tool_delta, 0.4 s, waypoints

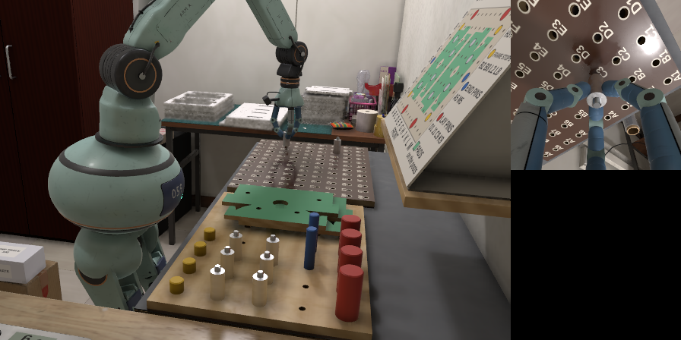R 113 361 1433, 0 100 0, -13 0 99, 15, tips 0 -15 146, 15 8 146, -13 8 146. Base. Camera 1311, 1 32 95, 100 -3 0

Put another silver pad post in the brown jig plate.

R499500506498500500485t500519490i474485482m527487482
